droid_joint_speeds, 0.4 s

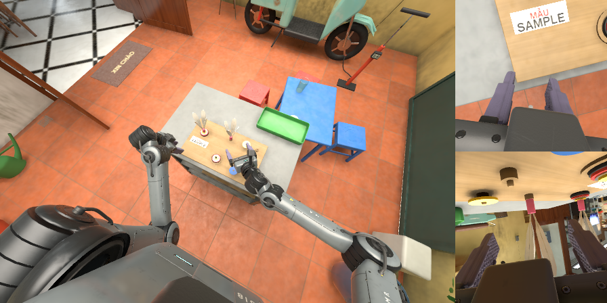R joints 48 26 -97 100 14 -35 -124, 478 103 89, 63 63 -45, -71 71 0, 94. L joints -6 -12 28 127 31 -106 -83, 357 368 92, 31 -14 -94, -40 -91 0, 42. Torso joints 402. Camera 210 25 769, 32 16 -93, 45 -90 0

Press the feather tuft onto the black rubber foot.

[0.00, -0.12, 0.02, -0.19, -0.04, 0.06, 0.04, 0.30, 0.00, 0.00, 0.00, 0.00, 0.00, 0.00, 0.00, 0.55, 0.000]
